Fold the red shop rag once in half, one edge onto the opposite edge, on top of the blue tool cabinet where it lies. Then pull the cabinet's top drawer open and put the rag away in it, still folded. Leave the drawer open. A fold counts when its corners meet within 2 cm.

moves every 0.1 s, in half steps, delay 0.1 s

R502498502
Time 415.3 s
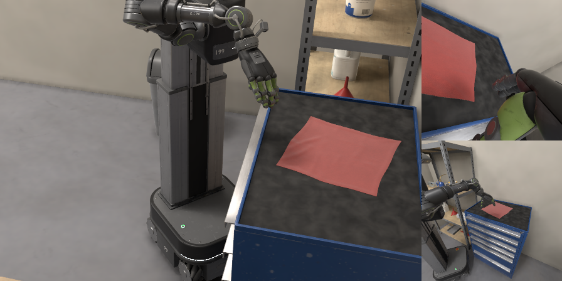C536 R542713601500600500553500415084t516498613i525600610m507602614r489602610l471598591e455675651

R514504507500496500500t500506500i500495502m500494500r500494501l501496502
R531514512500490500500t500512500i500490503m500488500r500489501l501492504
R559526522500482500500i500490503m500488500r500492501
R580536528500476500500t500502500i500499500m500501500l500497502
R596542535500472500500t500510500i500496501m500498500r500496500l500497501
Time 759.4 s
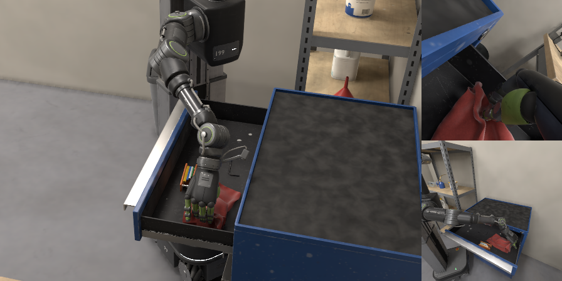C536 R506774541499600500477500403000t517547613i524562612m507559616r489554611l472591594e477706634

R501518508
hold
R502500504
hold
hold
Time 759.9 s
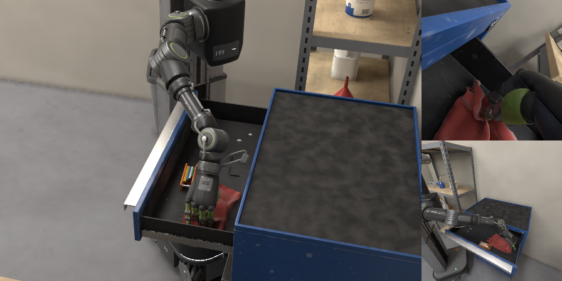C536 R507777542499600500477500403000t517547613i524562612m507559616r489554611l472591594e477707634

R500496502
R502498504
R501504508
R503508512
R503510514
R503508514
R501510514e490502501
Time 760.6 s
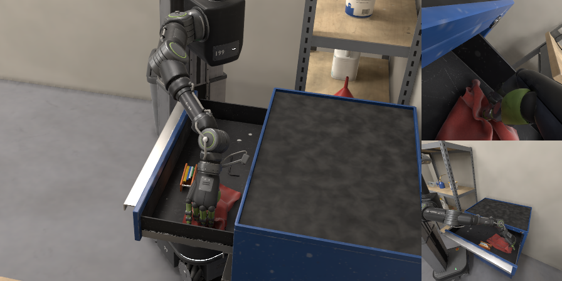C536 R507779544499600500477500403000t517547613i524562612m507559616r489554611l472591594e476706634

R503508512e490506501
hold
hold
hold
Ri500494499r500500501
Rt501507497i500499500m500497498r500505501l500497501
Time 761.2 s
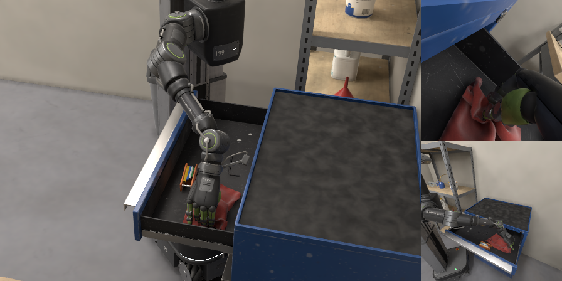C536 R507780545499600500477500403000t517547613i524562612m507559616r489555611l472591594e475707634

Rt500491500i500507501m500510500r500514501l500492503
Rt500483500i500513501m500517500r500518500l500488504
Rt499477501i500514501m500515499r500514500
Rt499482501m500510499r500507499
Ri500504501r500506499l501497501
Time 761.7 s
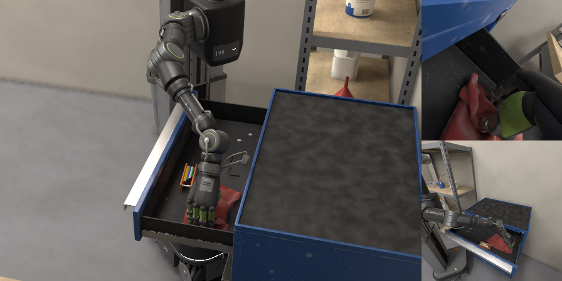C536 R507780545499600500477500403031t516528613i525575614m507574615r489572612l472579598e475707634

R500496502
Rt500499500i500499500r500504500
hold
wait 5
R500492502
R500488502
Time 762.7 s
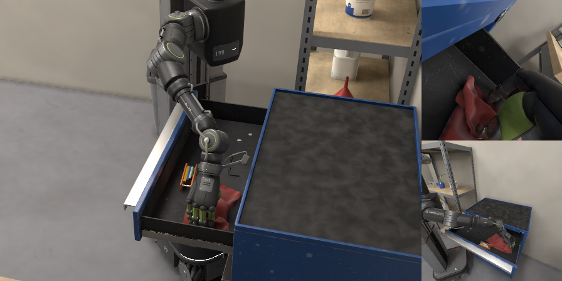C536 R507780545499600500477500403034t516525613i525573614m507576614r489576611l472577598e475707634

R502484502
R502482504
R502472504
R500462504
R502452506
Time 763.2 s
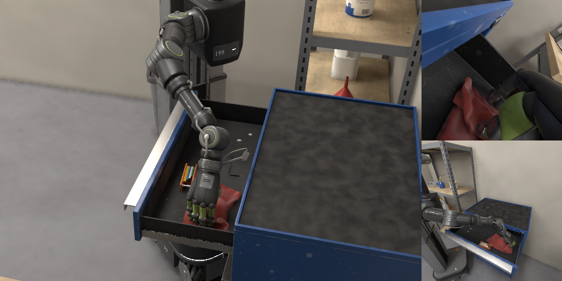C536 R507776545500600500477500403034t516525613i525573614m507576614r489576611l472577598e473704634

R502444506
R502444506
R500450504
R502470504
hold
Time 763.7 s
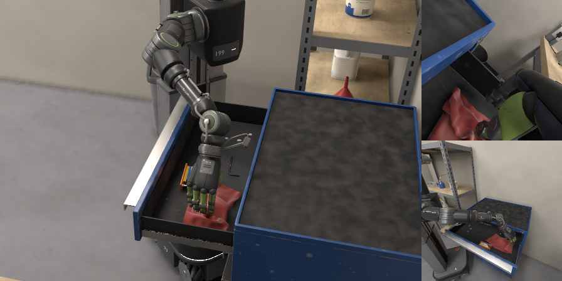C536 R507764546500600500477500403034t516525613i525573614m507576614r489576611l472577598e471699636

hold
hold
hold
R498476506
R495454510500498500500
R491426515500494500500
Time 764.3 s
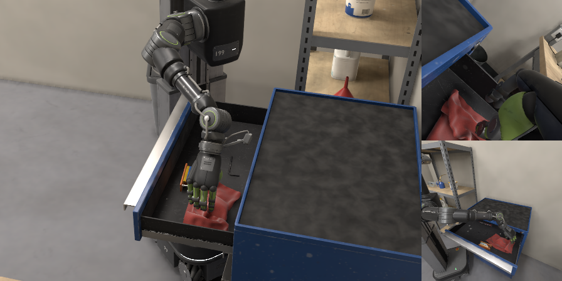C536 R507761546499600500477500403034t516525613i525573614m507576614r489576611l472577598e470697636

R484414523500492500500e455476517
R473416542500488500500
R462434563500486500500
R452462583500482500500
R447482595502482500500
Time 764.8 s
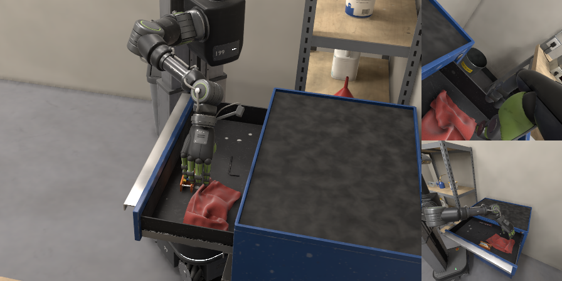C536 R501744555500600499486499401034t516525613i525573614m507576614r489576611l472577598e452693644

R447496599502482500500
R449498599502482500500
R449500597502482500500
R449498597502482500500
R449498593502484500500e461614571
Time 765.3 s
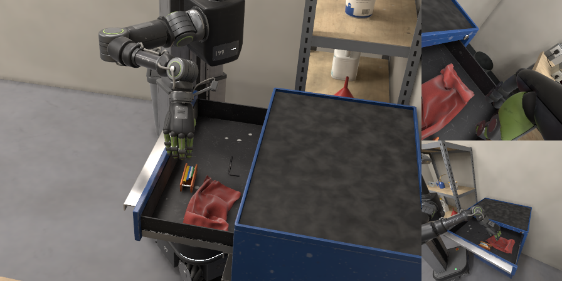C536 R488742578500600499501499400034t516525613i525573614m507576614r489576611l472577598e430715660

R454498585502486502500
R463500566502488502500
R475500546504492502500
R486502525
R497500510502498500500
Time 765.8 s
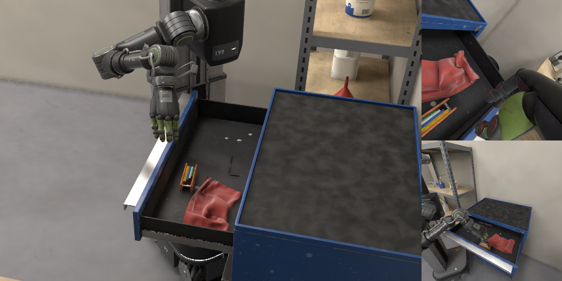C536 R479742594500600499511499401034t516525613i525573614m507576614r489576611l472577598e427730672

hold
hold
hold
R514500507500506502500t500505500i500495500m500495500r500495500l500497501
R527502514500514502500
R544504525498524502500t500505500m500494500l500496501
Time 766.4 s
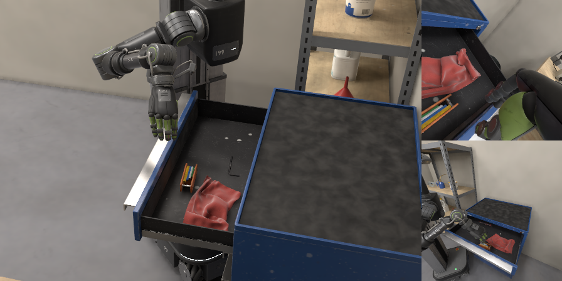C536 R480742596500600500509500400030t516526613i525571614m507574615r489574611l472576599e427729671

R556504530496532500500t500505500m500496500r500496500l500495501
R566504535496536500500t501507498i500497499m500497499r500497500
R568506535496538500500t500501500i500501500m500498500r500499500l500498500
R566510535496538500500t500501500r500499500
R562514534496538500500l500501500
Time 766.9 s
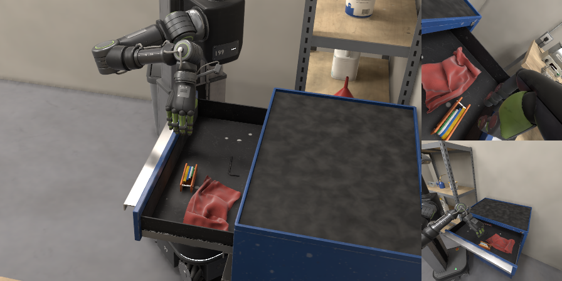C536 R494744603499600497482496402017t517533613i524564613m507568614r489569611l472569599e430715661

R554524534496534502500
R544534531496526502500
R534550526494518502500
R526560524492512501500
R518570523492508503500
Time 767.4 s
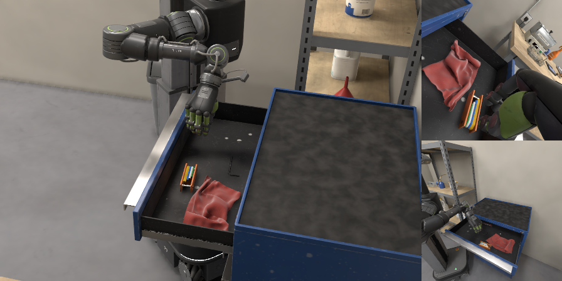C536 R505752610496600493460492409019t516532613i524566613m507568614r489569611l472570599e440699650

R517570521492506503500
R515572521494506504500
R515570519494508504500
R513562517494506502500
R511548515494504502500
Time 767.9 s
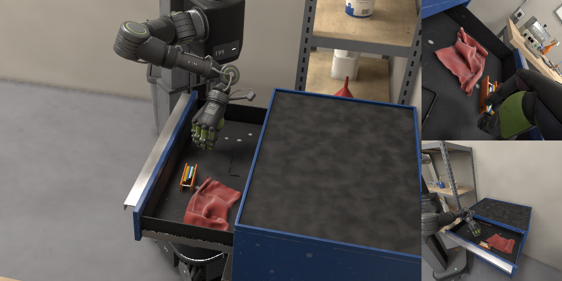C536 R508770614492599487454485412019t516532613i524566613m507568614r489569611l472570599e453696642

R505526508
hold
R502500502
hold
hold
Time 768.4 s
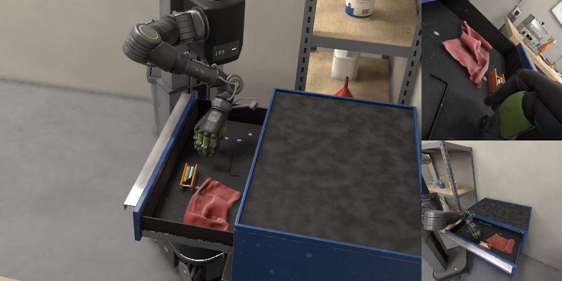C536 R509775616492598485454483413019t516532613i524566613m507568614r489569611l472570599e457697640

R503478492502498498500t500495500i501507501m500505500r500504500l500505500
R503454482504494498500t500489500i501512501m500511500r500510500l500507499
R504428468508490497500t500489500i500512501r500510500l500507499
R503416456510484495500l500507499
R503424434512482495500i500504500l499506499
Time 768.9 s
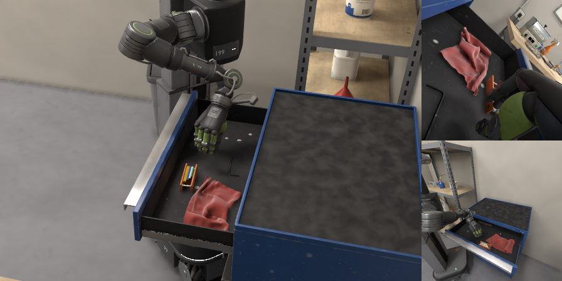C536 R510766611494599488457487411038t516523613i525577614m507578615r489578611l473575599e449695645

R500440412510482495500
R499466396510484497500
R498484390508486499500e506502494
R494494385506486498500
R494500387504486498500
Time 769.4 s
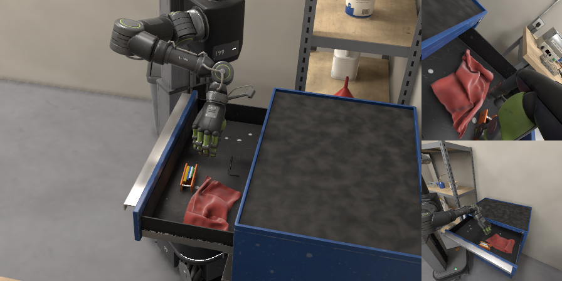C536 R509755589498600497470497405042t516521613i525579614m507579615r489579611l472578598e447695646

R493506393504486498500
R493514399502488498500
R493524405500492498500
R490532411498494500500
R490536415498494500500
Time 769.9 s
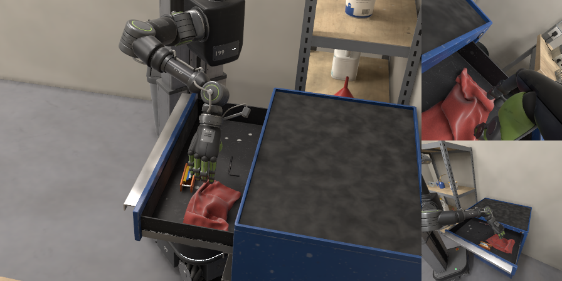C536 R507758563500600501479501402042t516521613i525579614m507579615r489579611l472578598e457695641

R491536421498494500500
R492530435498494500500
R495522454
R498512476
hold
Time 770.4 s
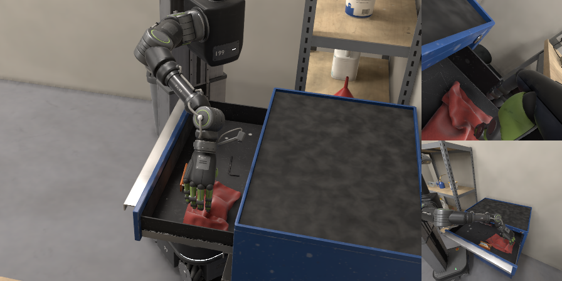C536 R505765547500600501483501401042t516521613i525579614m507579615r489579611l472578598e467699636

hold
hold
R502500502
hold
hold
